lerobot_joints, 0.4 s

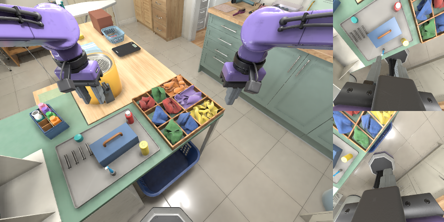R joints 164 25 24 110 -9 -81 55, 450 -200 386, 0 0 -100, 0 -100 0, 0. L joints 170 17 13 110 1 -76 41, 449 229 391, 0 -1 -100, 0 -100 1, 35. Torso joints 832. Base. Head 0 52. Camera 126 1 741, 62 0 -79, 0 -100 0
{"right_j1.pos": 163.7, "right_j2.pos": 25.2, "right_j3.pos": 24.3, "right_j4.pos": 109.6, "right_j5.pos": -8.6, "right_j6.pos": -80.5, "right_j7.pos": 54.8, "right_grip.pos": 0, "left_j1.pos": 169.8, "left_j2.pos": 16.8, "left_j3.pos": 12.9, "left_j4.pos": 110.0, "left_j5.pos": 1.4, "left_j6.pos": -76.4, "left_j7.pos": 40.8, "left_grip.pos": 37, "t1.pos": 831.8, "forward.pos": 0.0, "left.pos": 0.0, "turn_left.pos": 0.0, "pan.pos": 0.0, "tilt.pos": 52.0}

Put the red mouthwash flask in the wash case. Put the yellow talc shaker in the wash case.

{"right_j1.pos": 163.9, "right_j2.pos": 25.5, "right_j3.pos": 24.1, "right_j4.pos": 109.7, "right_j5.pos": -8.8, "right_j6.pos": -80.5, "right_j7.pos": 54.7, "right_grip.pos": 0, "left_j1.pos": 169.6, "left_j2.pos": 16.5, "left_j3.pos": 13.2, "left_j4.pos": 109.8, "left_j5.pos": 1.6, "left_j6.pos": -76.4, "left_j7.pos": 41.0, "left_grip.pos": 37, "t1.pos": 831.8, "forward.pos": 0.2, "left.pos": 0.0, "turn_left.pos": 5.1, "pan.pos": 0.1, "tilt.pos": 52.0}
